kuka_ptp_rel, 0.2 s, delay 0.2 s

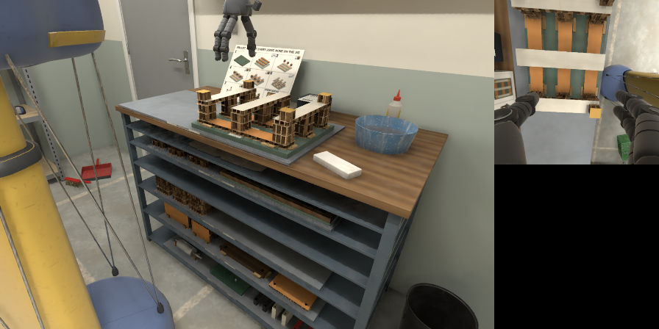R joints 114 74 -118 136 -82 1 -6, 489 -423 1165, 0 1 -100, -92 40 1, 136, tips 0 -79 177, 15 78 179, -15 80 178. Torso joints 923. Base. Camera -487 -734 1267, 85 24 -46, 27 -96 1

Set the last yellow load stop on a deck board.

PTP_REL {A1 5.74, A2 1.30, A3 -5.38, A4 -2.14, A5 -0.13, A6 0.79, A7 -3.83}
GRIP(152.0)
SET_thumb({thumb_x 0.0, thumb_y -1.8, thumb_z -0.8})
SET_torso({t1 0.9})
